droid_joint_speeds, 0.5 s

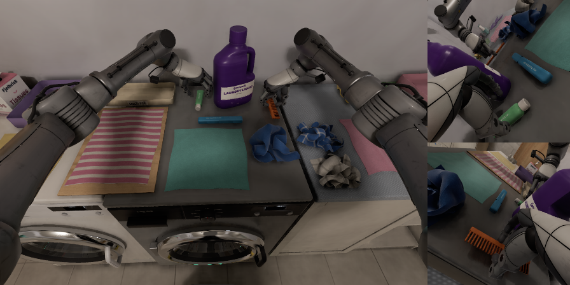R joints 68 34 -44 46 99 -84 -74, 771 -226 34, 0 0 -100, -3 100 0, 13, tips 16 30 122, 18 70 123, 7 49 68, -11 46 60. L joints 69 28 -47 56 96 -64 -70, 816 64 62, 27 -12 -96, 6 99 -11, 53, tips 13 -16 134, 25 -85 136, 6 -86 135, -11 -86 131. Torso joints 704. Base. Head 0 49. Camera 136 0 550, 65 0 -76, 0 -100 0

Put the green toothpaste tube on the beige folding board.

[0.00, 0.01, 0.00, 0.02, 0.00, 0.00, 0.01, 1.00, 0.000, 0.000, 0.000, 0.000, 0.000, 0.000, 0.000, 0.000, 0.000, 0.000, 0.000, 0.000, 0.04, -0.14, 0.04, -0.32, 0.02, -0.01, -0.22, 0.49, 0.000, 0.000, 0.000, 0.000, 0.000, 0.000, 0.000, 0.000, 0.000, 0.000, 0.000, 0.000, 0.000, 0.000, 0.000, 0.000, 0.00, 0.00]
